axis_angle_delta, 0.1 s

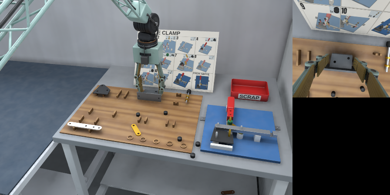R 605 -701 43, 0 0 -100, -57 -82 0, 90. Base. Camera -472 -406 744, 81 -20 -55, -28 -96 -6

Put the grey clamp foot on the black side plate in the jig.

position: 0.0 0.0 -0.1; gripper: 5.0
